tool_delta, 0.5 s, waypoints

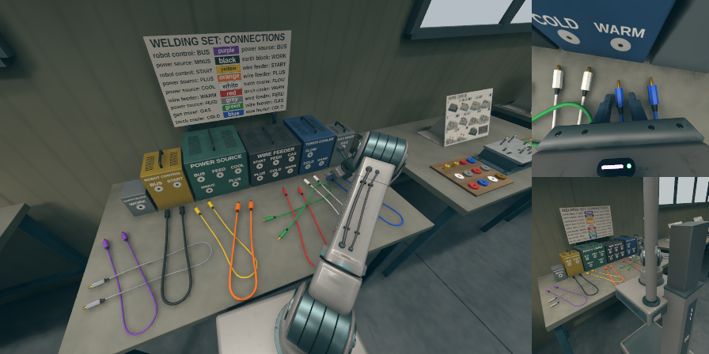R 331 664 726, -29 86 41, 82 0 57, 30. Base. Camera 681, 0 67 74, 100 0 0

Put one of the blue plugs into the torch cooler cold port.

R500500499500500500470 B500500500
